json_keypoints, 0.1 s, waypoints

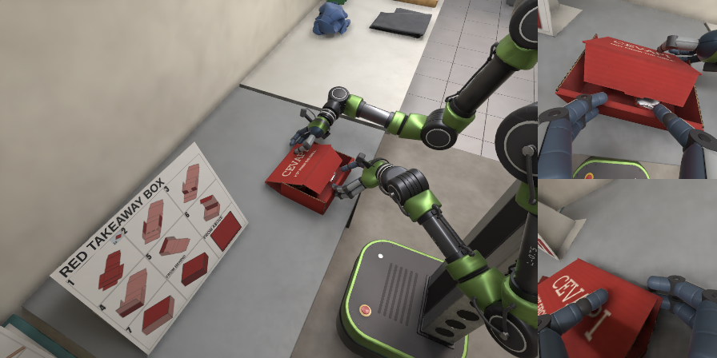R 583 -66 30, 51 59 -63, 42 -80 -42, 47, tips 0 -32 129, 12 32 131, -12 33 131. L 387 30 74, 75 -4 -66, 2 -100 9, 68, tips 0 44 145, 12 -35 145, -12 -47 147. Base. Camera 305 713 847, 28 -58 -76, -90 -43 0
{"right": {"points": [522.6, -137.4, 105.0, 569.5, -39.3, 44.1, 597.3, -93.2, 15.6], "thumb": [0.0, -31.7, 129.0], "index": [11.5, 31.8, 131.1], "middle": [-11.5, 33.0, 130.7]}, "left": {"points": [296.7, 34.6, 153.1, 387.7, -13.9, 77.6, 385.5, 73.7, 69.9], "thumb": [0.0, 44.1, 145.2], "index": [11.5, -35.0, 145.5], "middle": [-11.5, -47.0, 146.6]}, "base": [0.0, 0.0, 0.000]}

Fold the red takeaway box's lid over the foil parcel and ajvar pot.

{"right": {"points": [518.8, -136.2, 108.5, 567.1, -38.5, 48.0, 595.9, -92.9, 20.7], "thumb": [0.0, -32.8, 130.0], "index": [11.5, 32.0, 130.3], "middle": [-11.5, 30.5, 130.2]}, "left": {"points": [291.9, 35.5, 159.8, 382.1, -17.4, 83.4, 379.1, 80.0, 75.0], "thumb": [0.0, 47.5, 145.5], "index": [11.5, -45.7, 146.4], "middle": [-11.5, -46.8, 146.6]}, "base": [0.0, -0.1, 0.000]}
